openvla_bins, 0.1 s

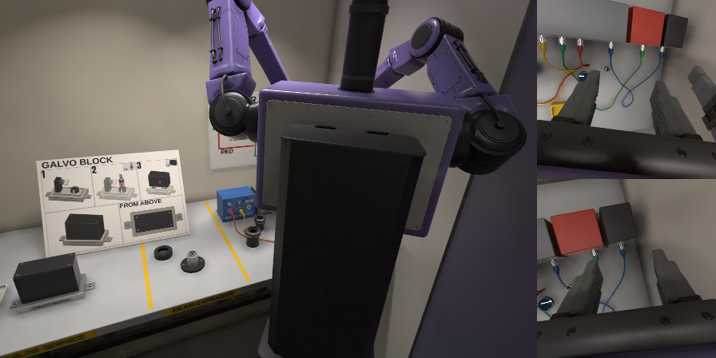R 268 -109 1186, 4 59 81, 92 -35 21, 60. L 103 -111 1097, 20 68 70, 90 -41 15, 60. Base. Camera 627, 5 -91 -41

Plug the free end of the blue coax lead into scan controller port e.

128 126 127 129 128 128 164 127 126 127 129 128 128 163 128 128 128
